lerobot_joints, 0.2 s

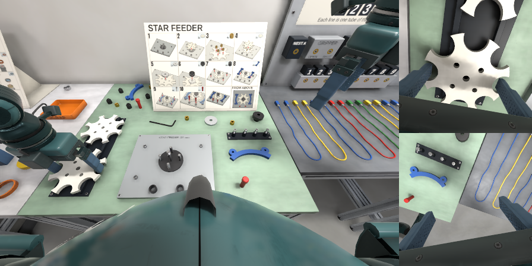R joints 107 63 -73 112 110 -115 20, 372 -284 207, 2 1 -100, 57 -82 0, 110. L joints 92 90 -90 136 92 -91 47, 290 334 26, 0 -1 -100, 0 -100 1, 110. Torso joints 252. Base. Head 0 49. Camera 108 0 377, 66 0 -75, 0 -100 0
{"right_j1.pos": 106.7, "right_j2.pos": 62.7, "right_j3.pos": -73.1, "right_j4.pos": 112.2, "right_j5.pos": 110.2, "right_j6.pos": -114.7, "right_j7.pos": 20.2, "right_grip.pos": 100, "left_j1.pos": 92.1, "left_j2.pos": 90.1, "left_j3.pos": -90.4, "left_j4.pos": 136.4, "left_j5.pos": 91.7, "left_j6.pos": -91.0, "left_j7.pos": 46.6, "left_grip.pos": 100, "t1.pos": 251.7, "forward.pos": 0.0, "left.pos": 0.0, "turn_left.pos": 0.0, "pan.pos": 0.0, "tilt.pos": 48.7}

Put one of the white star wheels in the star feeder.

{"right_j1.pos": 106.7, "right_j2.pos": 62.7, "right_j3.pos": -73.1, "right_j4.pos": 112.1, "right_j5.pos": 110.2, "right_j6.pos": -114.7, "right_j7.pos": 20.1, "right_grip.pos": 100, "left_j1.pos": 91.9, "left_j2.pos": 90.0, "left_j3.pos": -90.5, "left_j4.pos": 136.5, "left_j5.pos": 91.4, "left_j6.pos": -90.7, "left_j7.pos": 46.8, "left_grip.pos": 100, "t1.pos": 251.7, "forward.pos": 0.0, "left.pos": 0.0, "turn_left.pos": 0.0, "pan.pos": -0.1, "tilt.pos": 48.6}
